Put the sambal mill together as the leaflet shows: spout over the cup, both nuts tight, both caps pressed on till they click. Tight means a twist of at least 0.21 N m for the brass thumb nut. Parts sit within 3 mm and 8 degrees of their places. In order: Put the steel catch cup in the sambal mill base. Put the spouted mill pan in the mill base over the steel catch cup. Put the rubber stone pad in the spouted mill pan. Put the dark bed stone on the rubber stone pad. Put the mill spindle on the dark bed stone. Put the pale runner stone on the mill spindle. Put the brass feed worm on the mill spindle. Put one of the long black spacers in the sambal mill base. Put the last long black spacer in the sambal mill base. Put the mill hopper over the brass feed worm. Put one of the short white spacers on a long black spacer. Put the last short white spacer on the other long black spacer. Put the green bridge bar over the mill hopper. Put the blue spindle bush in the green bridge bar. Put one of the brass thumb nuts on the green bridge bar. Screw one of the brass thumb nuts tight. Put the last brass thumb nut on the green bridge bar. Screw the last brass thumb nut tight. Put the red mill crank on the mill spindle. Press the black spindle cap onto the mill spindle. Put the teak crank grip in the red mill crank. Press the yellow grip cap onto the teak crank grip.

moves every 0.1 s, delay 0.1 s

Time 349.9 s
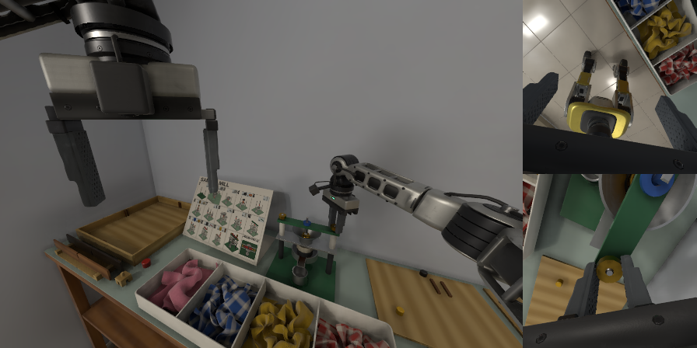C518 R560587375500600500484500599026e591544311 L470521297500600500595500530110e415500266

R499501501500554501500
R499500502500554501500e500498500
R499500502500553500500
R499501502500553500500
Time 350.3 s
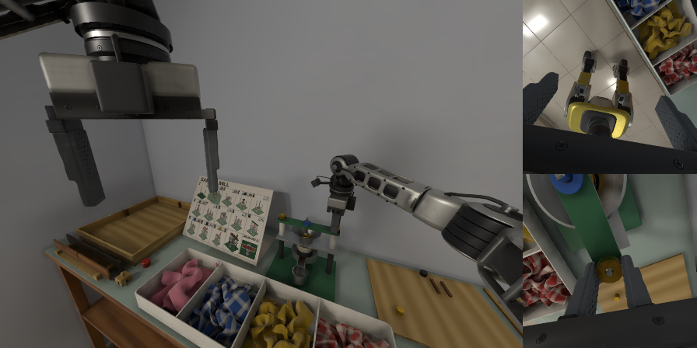C518 R560587375500600500561500579026e590544311 L470521297500600500595500531110e415500266

R499501502501554500500
R499501502501554500500
R500501502501554500500
R500501502501554500500
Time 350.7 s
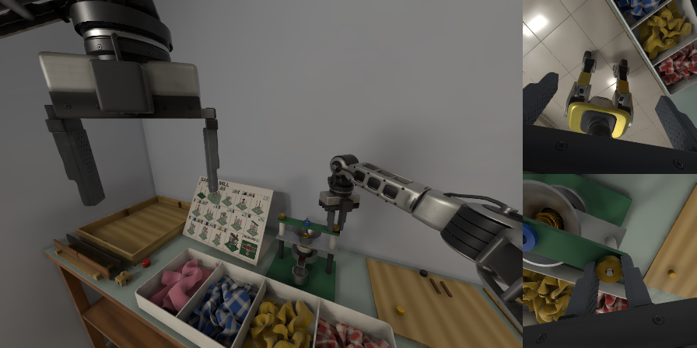C518 R560587375500600500600500509026e590544311 L470521297500600500595500530110e415500266

R500501502501554500500
R500501502500554500500
R500501502500554500500
R501501502500554500500
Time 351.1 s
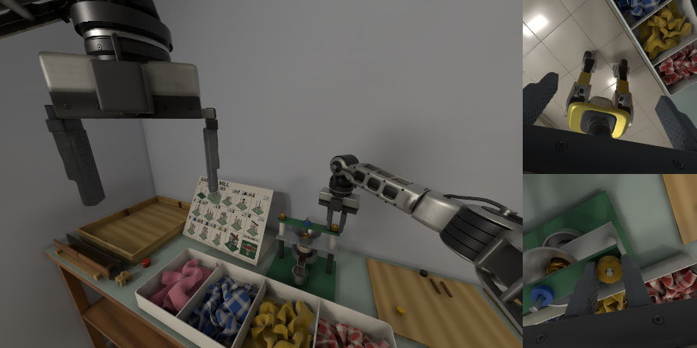C518 R560587375500600500574500433026e590545311 L470521297500600500595500530110e415500266

R501501502500554500500
R501501502500554500500
R501500502500554500500
R501500502500554500500
